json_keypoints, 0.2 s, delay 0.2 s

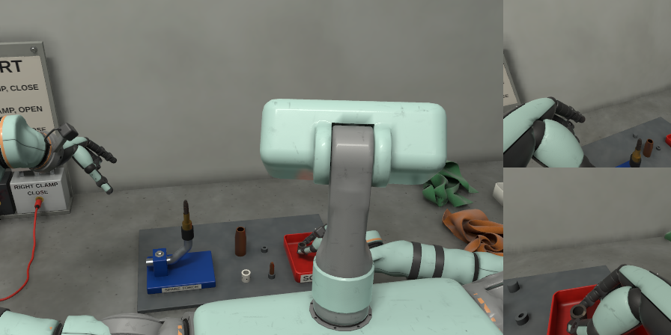R 526 -96 39, 38 65 -66, 87 -50 1, 7, tips 13 24 105, 13 50 106, 5 38 53. L 465 285 301, -1 -67 -74, -100 1 1, 61, tips 13 11 103, 13 -89 104, 5 -37 62. Base. Camera -357 172 805, 84 -14 -52, -16 -99 1
{"right": {"points": [480.1, -174.0, 117.9, 514.1, -89.5, 38.7, 537.7, -103.0, 39.1], "thumb": [13.0, 24.2, 104.8], "index": [13.0, 50.1, 106.0], "middle": [5.3, 37.9, 52.7]}, "left": {"points": [466.1, 365.5, 390.4, 424.5, 285.7, 301.3, 505.2, 284.9, 300.9], "thumb": [12.8, 10.6, 103.2], "index": [13.1, -88.8, 103.9], "middle": [5.1, -36.6, 62.3]}, "base": [0.0, 0.0, 0.000]}

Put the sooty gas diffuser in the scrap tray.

{"right": {"points": [480.1, -174.0, 110.0, 517.5, -91.4, 30.8, 534.9, -101.3, 31.1], "thumb": [14.0, 33.5, 102.6], "index": [15.0, 40.2, 103.1], "middle": [5.2, 37.4, 53.3]}, "left": {"points": [465.7, 365.0, 390.8, 424.2, 285.4, 301.6, 504.8, 284.6, 301.2], "thumb": [12.7, 10.2, 103.3], "index": [13.8, -89.0, 104.3], "middle": [4.9, -37.1, 62.6]}}
